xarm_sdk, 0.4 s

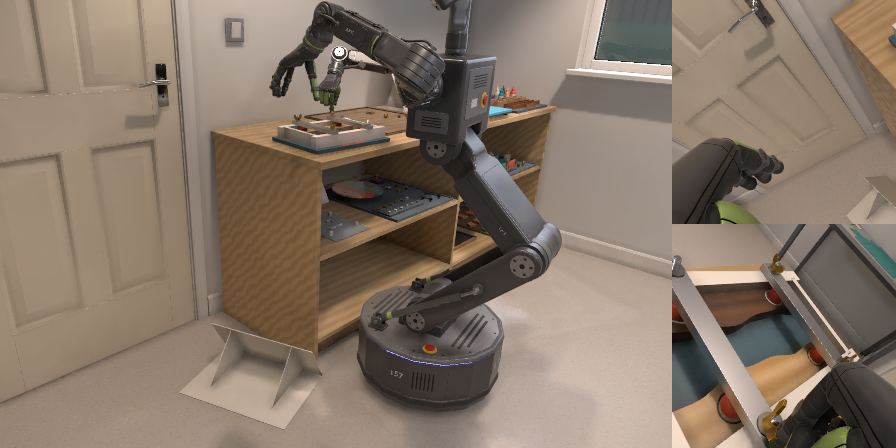R 557 -145 912, 0 0 -100, -22 98 0, 0, tips 21 44 80, 16 54 126, 6 43 75, -10 40 67, -22 39 60. L 284 432 1056, 0 0 -100, -100 0 0, 96, tips 15 12 123, 21 -106 124, 4 -106 125, -13 -107 122, -28 -104 102. Base. Camera -586 1580 1254, 50 -78 -37, -83 -55 3
right.set_servo_cartesian([557.3, -144.8, 912.5, 179.9, -0.1, -167.4])
right.set_gripper_position(0)
right.move_thumb(21.1, 44.0, 80.2)
right.move_index(16.1, 54.0, 126.3)
right.move_middle(5.9, 43.5, 74.7)
right.move_ring(-9.8, 39.9, 66.6)
right.move_little(-21.9, 38.5, 59.9)
left.set_servo_cartesian([283.6, 432.2, 1056.5, 179.9, 0.2, -90.1])
left.set_gripper_position(850)
left.move_thumb(15.1, 12.0, 123.1)
left.move_index(21.1, -105.7, 124.2)
left.move_middle(4.0, -106.2, 125.3)
left.move_ring(-12.5, -106.9, 121.5)
left.move_little(-28.1, -104.4, 102.2)
base.move(0.0, 0.0, 0.0)

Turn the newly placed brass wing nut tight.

right.set_servo_cartesian([530.1, -135.9, 911.8, 180.0, -0.2, -167.3])
right.move_thumb(21.9, 44.0, 80.1)
right.move_index(16.6, 48.0, 124.5)
right.move_middle(6.4, 43.5, 75.4)
right.move_ring(-9.8, 39.9, 66.5)
right.move_little(-22.1, 38.5, 60.7)
left.set_servo_cartesian([283.2, 431.8, 1056.8, 179.9, 0.2, -90.1])
base.move(-0.2, -0.2, 0.0)
